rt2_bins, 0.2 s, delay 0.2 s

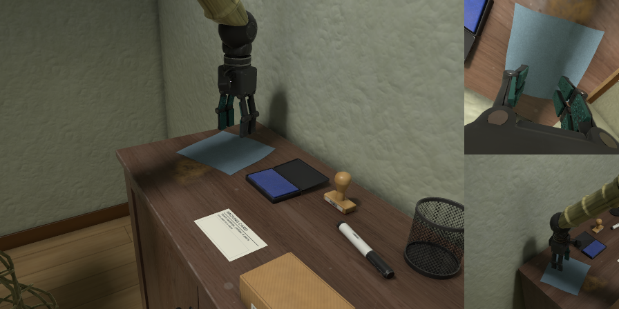R 741 -87 64, 0 0 -100, -33 94 0, 58. Camera 292 -868 440, 43 78 -45, 87 -48 1

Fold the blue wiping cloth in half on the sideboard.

0 128 127 128 128 128 128 123
